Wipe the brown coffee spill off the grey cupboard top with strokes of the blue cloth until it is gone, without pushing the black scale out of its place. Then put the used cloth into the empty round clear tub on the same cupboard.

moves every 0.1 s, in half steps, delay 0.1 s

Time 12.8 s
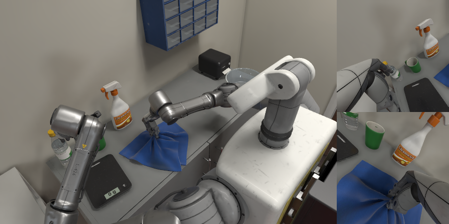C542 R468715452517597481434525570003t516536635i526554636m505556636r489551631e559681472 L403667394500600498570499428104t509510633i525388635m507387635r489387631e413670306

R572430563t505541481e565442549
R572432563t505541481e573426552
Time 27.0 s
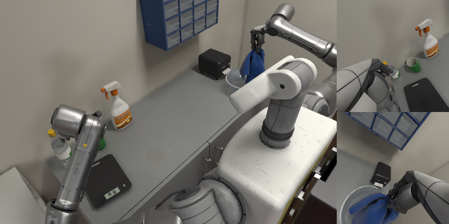C542 R599662537500600500459500591002t516538635i527555636m507557636r489551631e665644451 L403667395500600498570499428104t509510633i525388635m507387635r489387631e413670306

R501488497t505540481
Rt505540481
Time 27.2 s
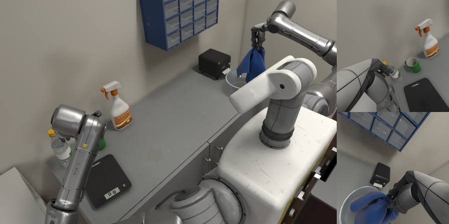C542 R599661537500600500459500591002t516538635i527555636m507557636r489551631e665644452 L403667395500600498570499428104t509510633i525388635m507387635r489387631e413670306

Rt505540481
Rt505540481
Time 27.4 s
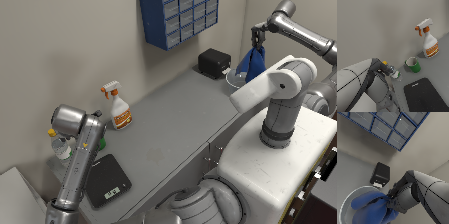C542 R599661537500600500459500591002t516538635i527555636m507557636r489551631e665644452 L403666395500600498570499428104t509510633i525388635m507387635r489387631e413670306

Rt505540481
Rt505540481
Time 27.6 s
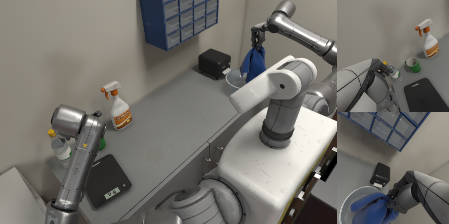C542 R599661537500600500459500591002t516538635i527555636m507557636r489551631e665644452 L403666395500600498570499428104t509510633i525388635m507387635r489387631e413670306

Rt505540481
Rt505540481
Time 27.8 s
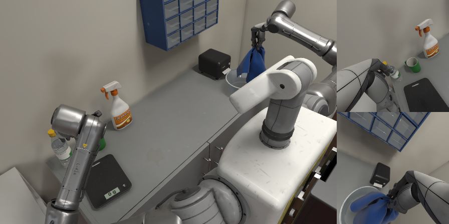C542 R599661537500600500459500591002t516538635i527555636m507557636r489551631e665644452 L403666395500600498570499428104t509510633i525388635m507387635r489387631e413670306

Rt505540481
Rt505540481
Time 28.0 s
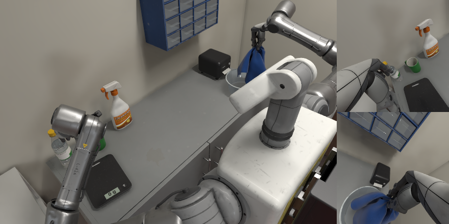C542 R599661537500600500459500591002t516538635i527555636m507557636r489551631e665644452 L403666395500600498570499428104t509510633i525388635m507387635r489387631e413670306

Rt505540481
Rt505540481
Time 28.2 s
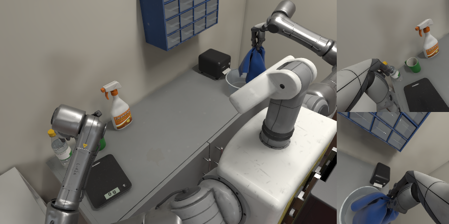C542 R599661537500600500459500591002t516538635i527555636m507557636r489551631e665644452 L403666395500600498570499428104t509510633i525388635m507387635r489387631e413670306

Rt505540481
Rt505540481
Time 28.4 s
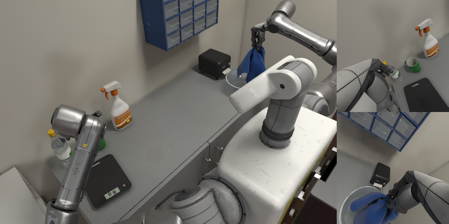C542 R599661537500600500459500591002t516538635i527555636m507557636r489551631e665644452 L403666395500600498570499428104t509510633i525388635m507387635r489387631e413670306

Rt505540481
Rt505540481
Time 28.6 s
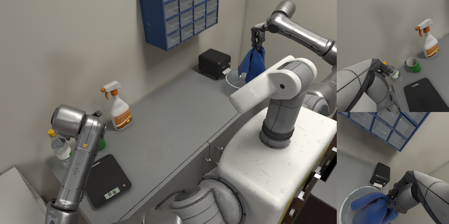C542 R599661537500600500459500591002t516538635i527555636m507557636r489551631e665644452 L403666395500600498570499428104t509510633i525388635m507387635r489387631e413670306

Rt505540481
Rt505540481
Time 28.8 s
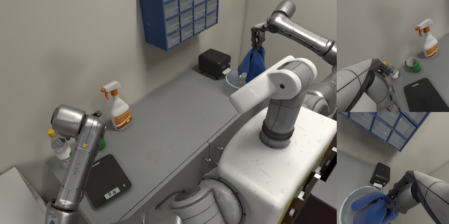C542 R599661537500600500459500591002t516538635i527555636m507557636r489551631e665644452 L403666395500600498570499428104t509510633i525388635m507387635r489387631e413670306

Rt505540481
Rt505540481
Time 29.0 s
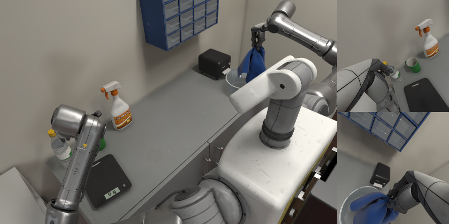C542 R599661537500600500459500591002t516538635i527555636m507557636r489551631e665644452 L403666395500600498570499428104t509510633i525388635m507387635r489387631e413670306

Rt505540481
Rt505540481
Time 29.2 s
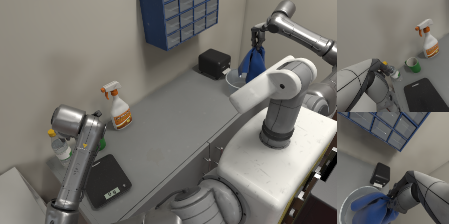C542 R599661537500600500459500591002t516538635i527555636m507557636r489551631e665644452 L403666395500600498570499428104t509510633i525388635m507387635r489387631e413670306

Rt505540481
R496504497t505540481
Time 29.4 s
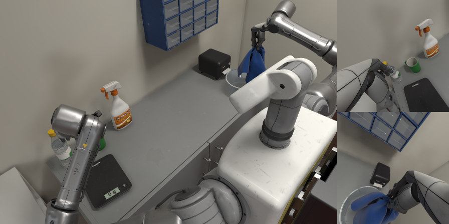C542 R599661537500600500459500591002t516538635i527555636m507557636r489551631e665644452 L403666395500600498570499428104t509510633i525388635m507387635r489387631e413670306

R488524499t505540481
R481546502t505540481
